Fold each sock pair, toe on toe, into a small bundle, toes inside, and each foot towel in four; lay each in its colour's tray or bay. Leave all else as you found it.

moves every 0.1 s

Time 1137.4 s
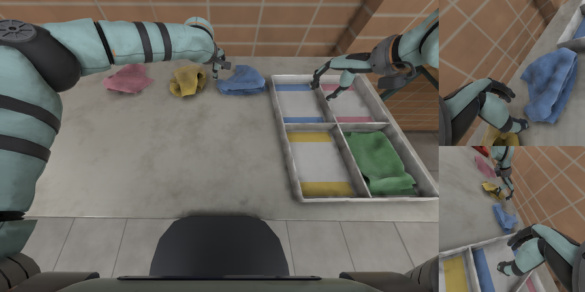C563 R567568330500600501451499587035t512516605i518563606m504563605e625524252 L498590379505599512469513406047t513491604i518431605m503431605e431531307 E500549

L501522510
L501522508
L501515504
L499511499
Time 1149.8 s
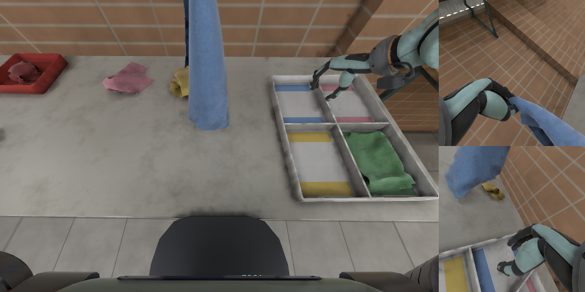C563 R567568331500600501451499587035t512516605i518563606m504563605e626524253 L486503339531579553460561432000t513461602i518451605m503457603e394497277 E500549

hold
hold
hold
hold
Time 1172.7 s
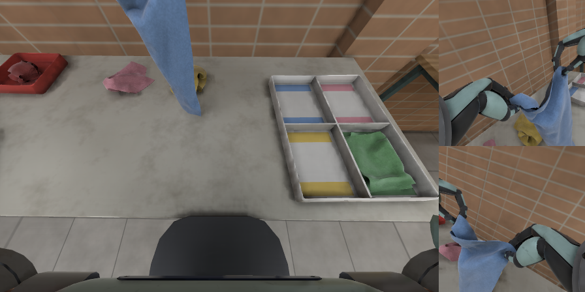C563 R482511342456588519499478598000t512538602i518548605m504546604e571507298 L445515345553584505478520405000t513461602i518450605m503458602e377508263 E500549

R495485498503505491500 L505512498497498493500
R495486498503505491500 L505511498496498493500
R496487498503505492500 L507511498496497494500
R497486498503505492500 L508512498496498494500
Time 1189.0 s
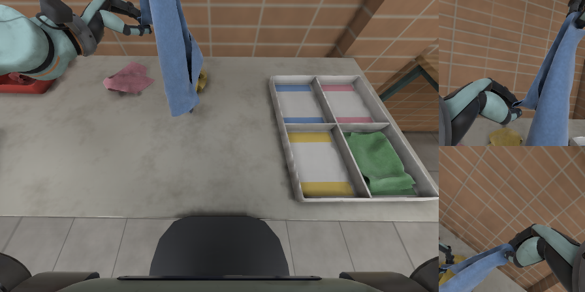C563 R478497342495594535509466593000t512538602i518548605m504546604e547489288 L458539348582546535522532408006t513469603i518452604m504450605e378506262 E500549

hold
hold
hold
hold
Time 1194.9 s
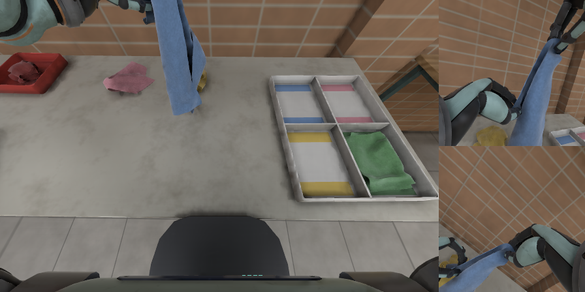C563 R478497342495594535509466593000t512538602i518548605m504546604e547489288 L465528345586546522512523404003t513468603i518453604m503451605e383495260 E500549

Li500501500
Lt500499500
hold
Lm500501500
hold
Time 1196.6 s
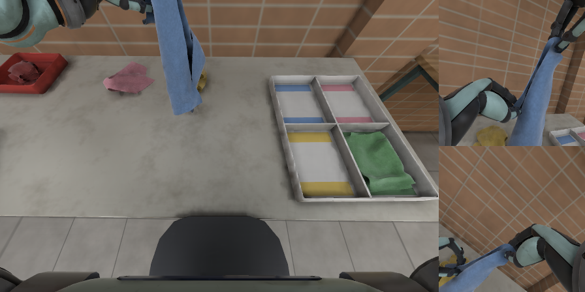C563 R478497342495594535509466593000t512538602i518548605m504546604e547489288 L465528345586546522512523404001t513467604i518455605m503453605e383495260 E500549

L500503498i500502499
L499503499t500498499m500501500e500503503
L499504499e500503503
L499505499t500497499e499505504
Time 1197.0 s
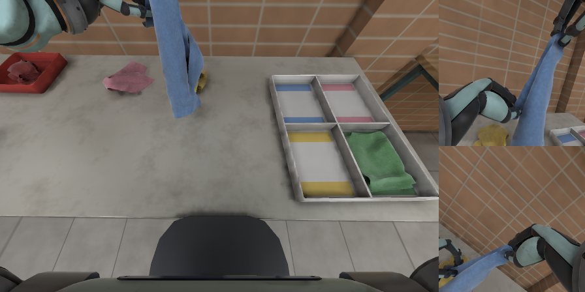C563 R478496342495594535509466593000t512538602i518548605m504546604e547488288 L464530345586546522512523404000t514467604i518455605m503454605e383496260 E500549

L499504499i499503499e498506504
L499504499e499505504
L499504499
L500504499i500503499
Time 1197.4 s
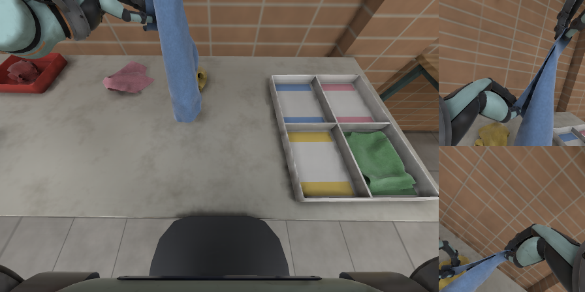C563 R478496342495594535509466593000t512538602i518548605m504546604e547488288 L463533345586545522512523404000t514466603i517454605m503454605e382498261 E500549

L500504499
L499504498
L499505498
L500503499
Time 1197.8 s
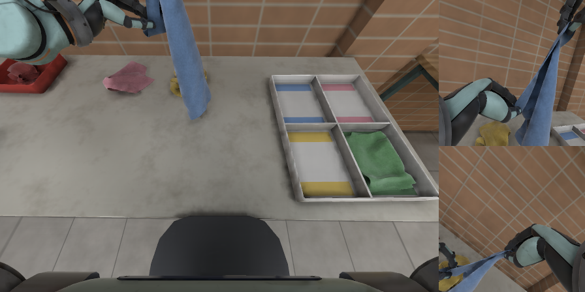C563 R478496342495594535509466593000t512538602i518548605m504546604e547488288 L463536345586545522512523404000t514466603i518455605m503454605e381499261 E500549

hold
L501499498
hold
hold
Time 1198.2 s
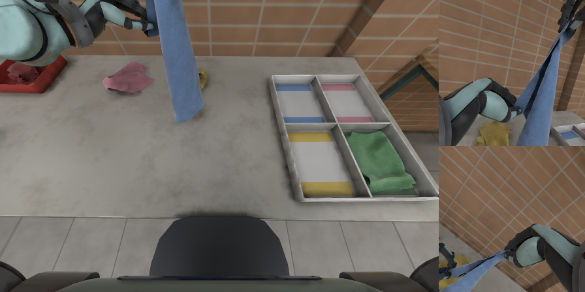C563 R478496342495594535509466593000t512538602i518548605m504546604e547488288 L462536345586545522512523404000t514466603i518455605m503454605e381500261 E500549

hold
hold
hold
hold
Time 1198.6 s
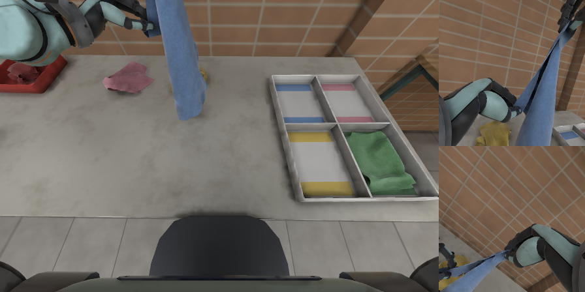C563 R478496342495594535509466593000t512538602i518548605m504546604e547488288 L462536345586546522512523404000t514466603i518455605m503454605e381500261 E500549

hold
hold
hold
hold
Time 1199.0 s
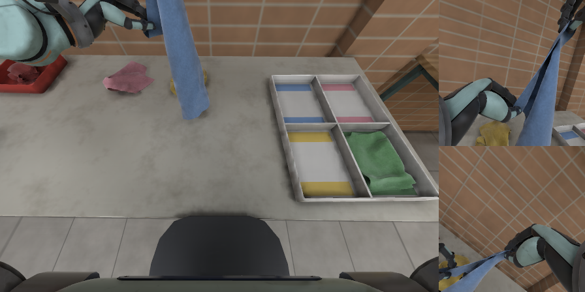C563 R478496342495594535509466593000t512538602i518548605m504546604e547488288 L462536345586546522512523404000t514466603i518455605m503454605e381500261 E500549

hold
hold
hold
hold
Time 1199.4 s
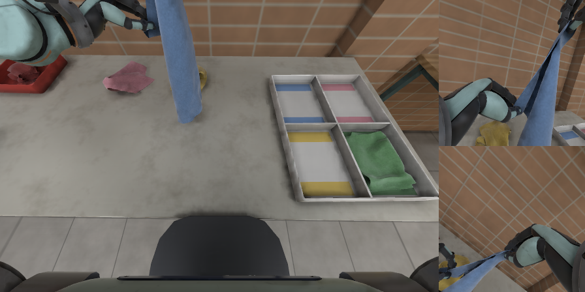C563 R478496342495594535509466593000t512538602i518548605m504546604e547488288 L462536345586546522512523404000t514466603i518455605m503454605e381500261 E500549

hold
hold
hold
hold
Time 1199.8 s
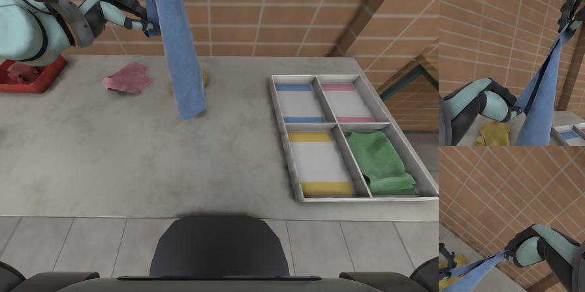C563 R478496342495594535509466593000t512538602i518548605m504546604e547488288 L462536345586546522512523404000t514466603i518455605m503454605e381500261 E500549

hold
hold
hold
hold
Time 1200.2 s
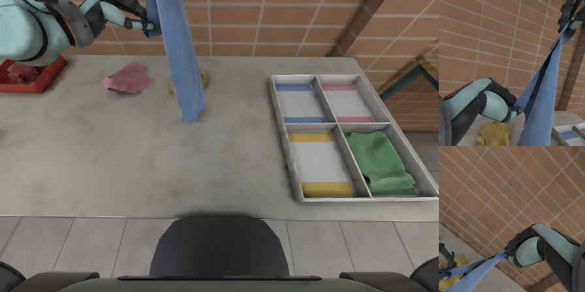C563 R478496342495594535509466593000t512538602i518548605m504546604e547488288 L462536345586546522512523404000t514466603i518455605m503454605e381500261 E500549

hold
hold
hold
hold
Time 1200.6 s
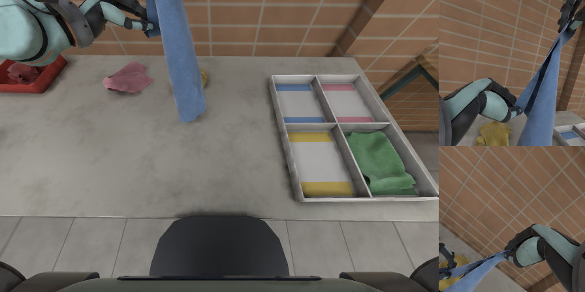C563 R478496342495594535509466593000t512538602i518548605m504546604e547488288 L462536345586546522512523404000t514466603i518455605m503454605e381500261 E500549

hold
hold
hold
hold
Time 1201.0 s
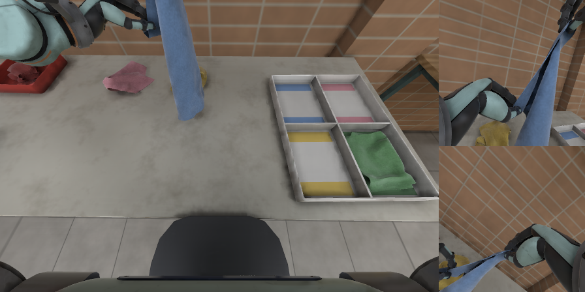C563 R478496342495594535509466593000t512538602i518548605m504546604e547488288 L462536345586546522512523404000t514466603i518455605m503454605e381500261 E500549

hold
hold
hold
hold
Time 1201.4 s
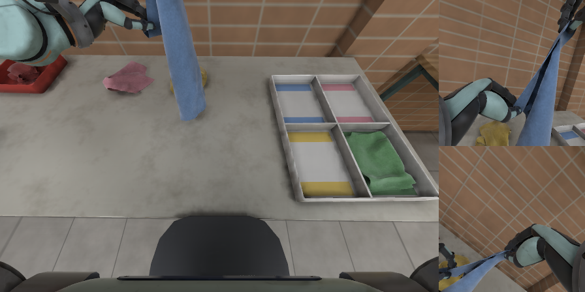C563 R478496342495594535509466593000t512538602i518548605m504546604e547488288 L462536345586546522512523404000t514466603i518455605m503454605e381500261 E500549

hold
hold
hold
hold
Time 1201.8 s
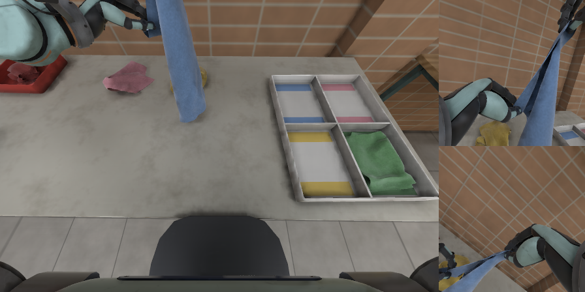C563 R478496342495594535509466593000t512538602i518548605m504546604e547488288 L462536345586546522512523404000t514466603i518455605m503454605e381500261 E500549

hold
hold
hold
hold
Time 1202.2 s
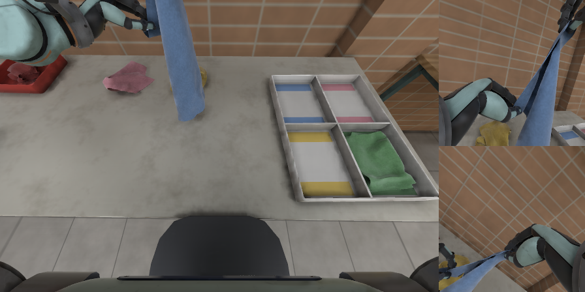C563 R478496342495594535509466593000t512538602i518548605m504546604e547488288 L462536345586546522512523404000t514466603i518455605m503454605e381500261 E500549

hold
hold
hold
hold
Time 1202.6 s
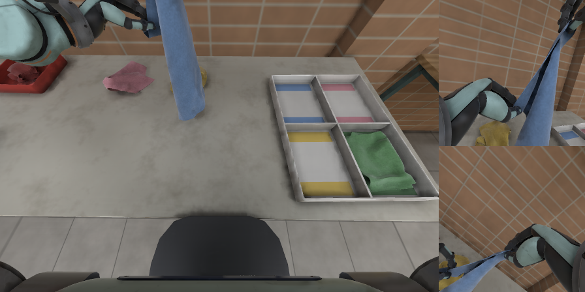C563 R478496342495594535509466593000t512538602i518548605m504546604e547488288 L462536345586546522512523404000t514466603i518455605m503454605e381500261 E500549

hold
hold
hold
hold
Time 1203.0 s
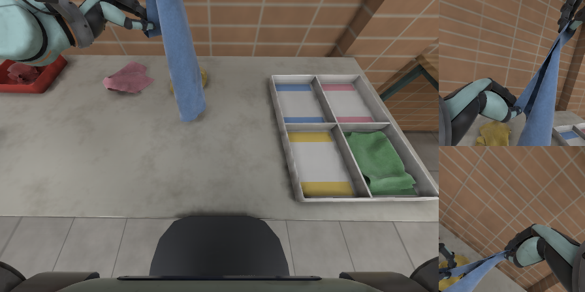C563 R478496342495594535509466593000t512538602i518548605m504546604e547488288 L462536345586546522512523404000t514466603i518455605m503454605e381500261 E500549

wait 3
Lt499499500i500502500
Lt499501500i499500500m500499500
Lt499503501i500497500m500498500
Lt499504501i500497500m500497501
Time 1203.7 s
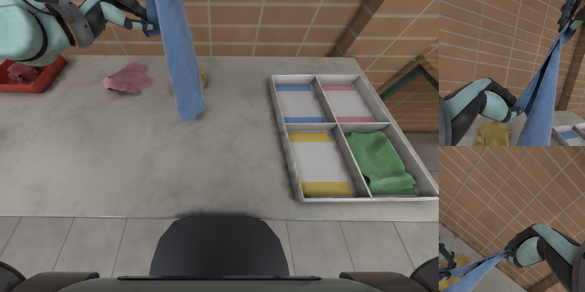C563 R478496342495594535509466593000t512538602i518548605m504546604e547488288 L462536345586546522512523404001t514467604i517454605m503453605e381500261 E500549

Lt499504501i500496500
Li500498500
Lm500499500
L500500499
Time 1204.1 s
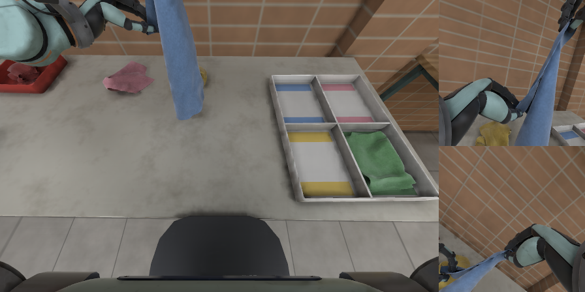C563 R478496342495594535509466593000t512538602i518548605m504546604e547488288 L462536345586546522512523404007t513471605i517451605m503451606e381500261 E500549

L499502499
L499502498
L499502498
L499502499
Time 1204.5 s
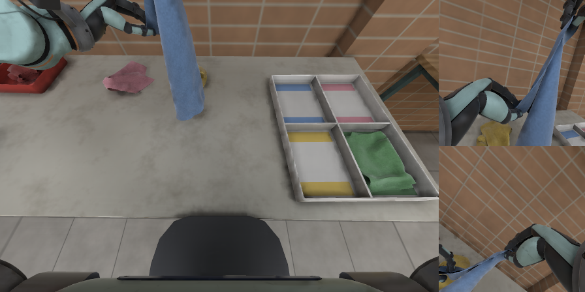C563 R478496342495594535509466593000t512538602i518548605m504546604e547488288 L462538345586545522512523404008t513471605i517451605m503451605e380501262 E500549

L500501499
L500502499
L499502499
L499502499
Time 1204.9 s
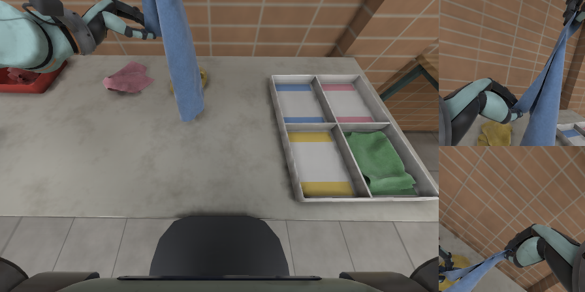C563 R478496342495594535509466593000t512538602i518548605m504546604e547488288 L461539345586546522512523404008t513471605i517451605m503451605e379503262 E500549

L500501499
hold
hold
hold
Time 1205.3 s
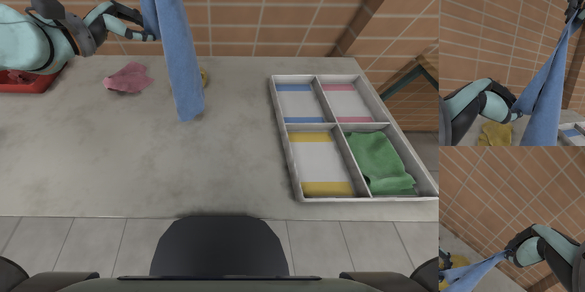C563 R478496342495594535509466593000t512538602i518548605m504546604e547488288 L460540346586546522512523404008t513471605i517451605m503451605e379503262 E500549

hold
hold
hold
hold
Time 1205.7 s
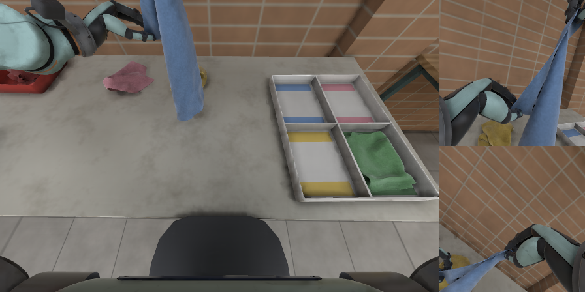C563 R478496342495594535509466593000t512538602i518548605m504546604e547488288 L460540346586546522512523404008t513471605i517451605m503451605e379503262 E500549

hold
hold
hold
hold
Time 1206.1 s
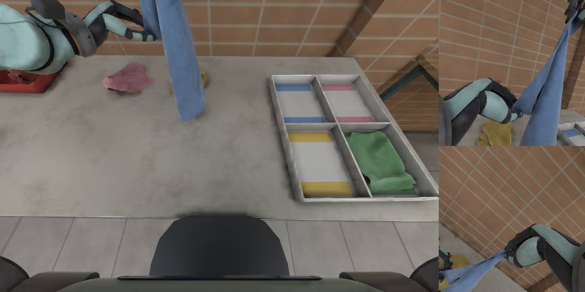C563 R478496342495594535509466593000t512538602i518548605m504546604e547488288 L460540346586546522512523404008t513471605i517451605m503451605e379503262 E500549

hold
hold
hold
hold
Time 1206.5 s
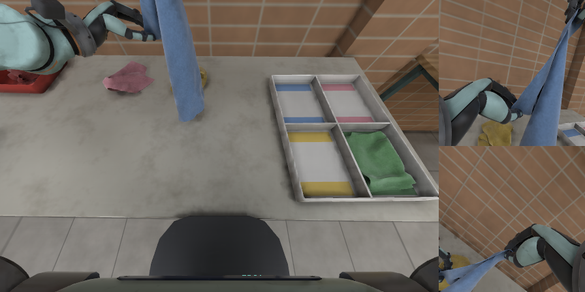C563 R478496342495594535509466593000t512538602i518548605m504546604e547488288 L460540346586546522512523404008t513471605i517451605m503451605e379503262 E500549

hold
hold
hold
hold
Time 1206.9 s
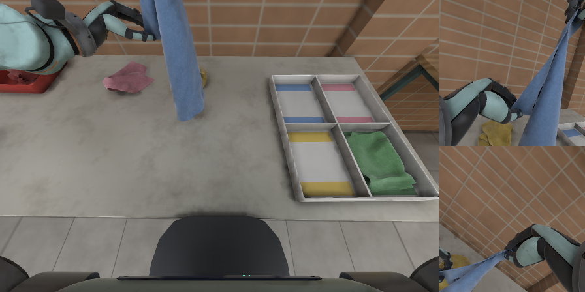C563 R478496342495594535509466593000t512538602i518548605m504546604e547488288 L460540346586546522512523404008t513471605i517451605m503451605e379503262 E500549

L500500499498500500500
L500502499496499500500
L500502499496499500500
L500501499495499500500
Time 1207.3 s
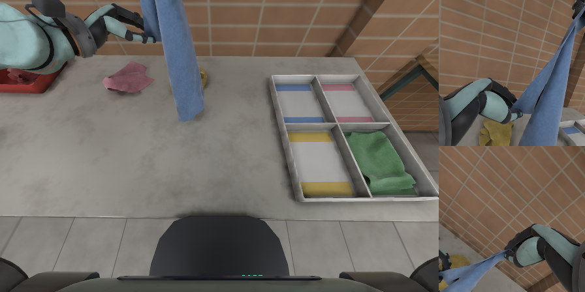C563 R478496342495594535509466593000t512538602i518548605m504546604e547488288 L460542346586546520513518402008t513471605i517451605m503451605e380502262 E500549

L500501499495499500500
L499501499495499499500
L499502499495499499500
L499502499495499500500
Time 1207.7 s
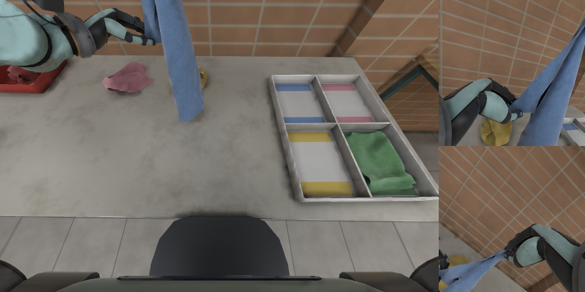C563 R478496342495594535509466593000t512538602i518548605m504546604e547488288 L459543346587547518515510402008t513471605i517451605m503451605e381501262 E500549

L500502499496499500500
L501502499496499500500
L500502499495499500500
L500501500495499500500
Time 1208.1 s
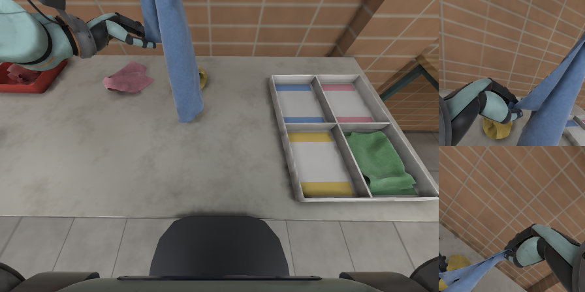C563 R478496342495594535509466593000t512538602i518548605m504546604e547488288 L459545346586548516516503401008t513471605i517451605m503451605e382499263 E500549

L500499500
hold
L501499498500500500500
hold
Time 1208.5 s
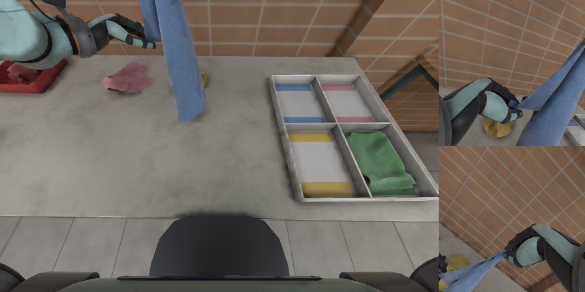C563 R478496342495594535509466593000t512538602i518548605m504546604e547488288 L459545346587548515517501401008t513471605i517451605m503451605e383498263 E500549

hold
hold
hold
hold
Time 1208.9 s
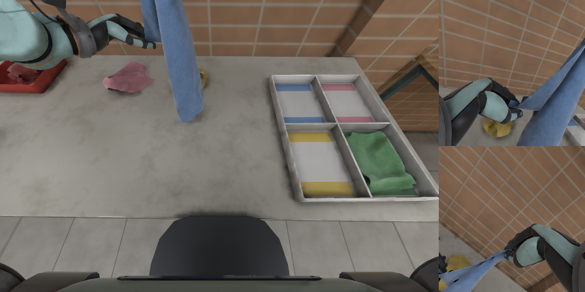C563 R478496342495594535509466593000t512538602i518548605m504546604e547488288 L459545346587548515517501401008t513471605i517451605m503451605e383498263 E500549

L496497500t500502500i500497500m500497500
L491497501
L489497502t500504500i500495500m500495500
L490497502t500502500i500498500m500498500
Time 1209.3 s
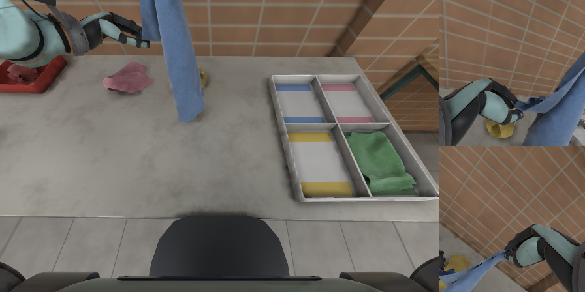C563 R478496342495594535509466593000t512538602i518548605m504546604e547488288 L455545347587548515517501401013t513473605i518448605m503448605e381500261 E500549

L491494500t500504500i500497500m500497500
L493490498
L495487498i500498500m500498500
L495487498t500502500i500498500m500498500
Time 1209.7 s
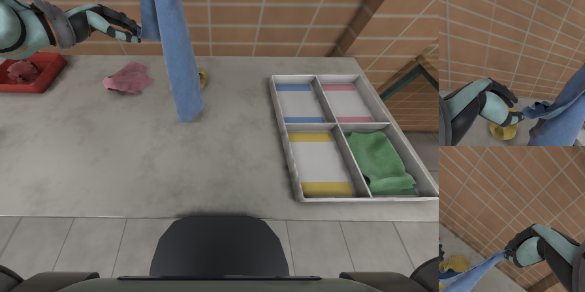C563 R478496342495594535509466593000t512538602i518548605m504546604e547488288 L451541348587548515517501401019t512477605i518445605m503445605e379500259 E500549

L495487498
L495488498e497503496
L497492498e497504499
hold
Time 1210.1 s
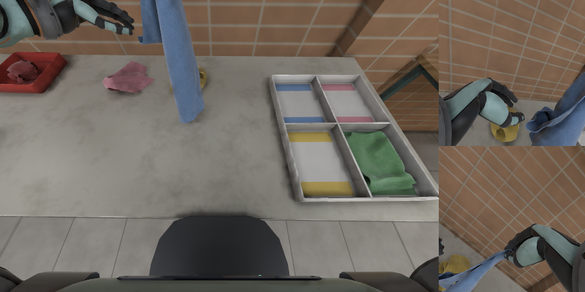C563 R478496342495594535509466593000t512538602i518548605m504546604e547489288 L449538348587548515517501401022t512478605i518444605m503443605e378500256 E500549

hold
hold
hold
hold
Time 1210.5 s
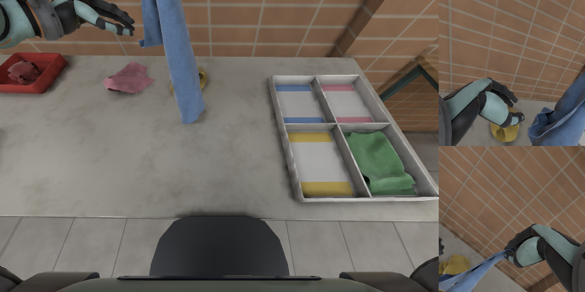C563 R478496342495594535509466593000t512538602i518548605m504546604e547488288 L449538348586548515517501401022t512478605i518444605m503443605e378500257 E500549

hold
hold
hold
hold
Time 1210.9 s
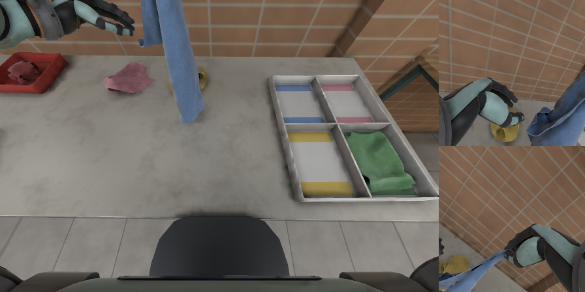C563 R478496342495594535509466593000t512538602i518548605m504546604e547488288 L449538348587548515517501401022t512478605i518444605m503443605e378500257 E500549

hold
hold
hold
hold
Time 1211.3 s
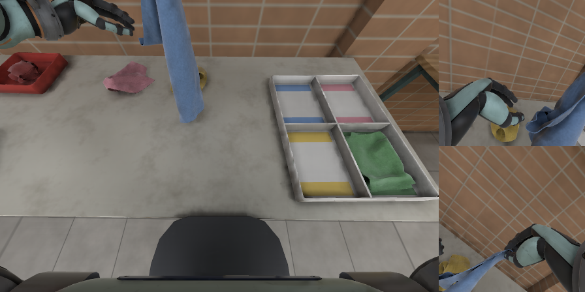C563 R478496342495594535509466593000t512538602i518548605m504546604e547488288 L449538348587548515517501401022t512478605i518444605m503443605e378500257 E500549

hold
hold
hold
hold
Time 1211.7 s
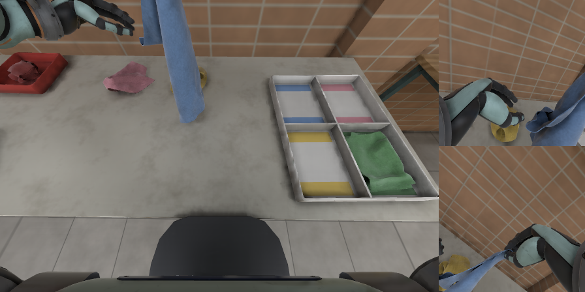C563 R478496342495594535509466593000t512538602i518548605m504546604e547488288 L449538348587548515517501401022t512478605i518444605m503443605e378500257 E500549

L505495493502502500500t500501500i500499500
L508493488503505500500m500499500
L508492486504506500500
L507491487504506499500t500501500i500499500m500499500e491516497
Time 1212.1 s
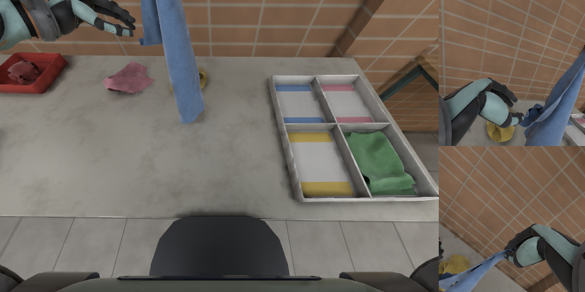C563 R478496342495594535509466593000t512538602i518548605m504546604e547488288 L451536343588547511510506401023t512478605i518443605m503443605e376503255 E500549

L508490487504506499500e492516498
L509492488504505500500e494512499
L512496491502503500500e498506503
L515500494
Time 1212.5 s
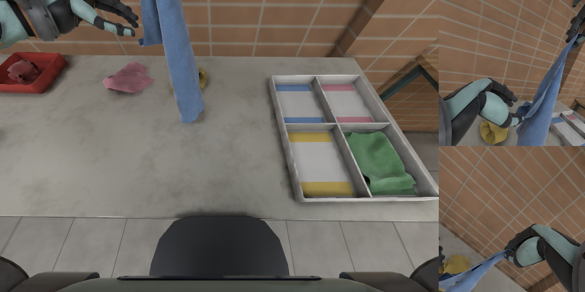C563 R478496342495594535509466593000t512538602i518548605m504546604e547488288 L455535340588546508504510401024t512479605i518442605m503442605e374507254 E500549

L516503497
L517504498
L517504497
L516504497
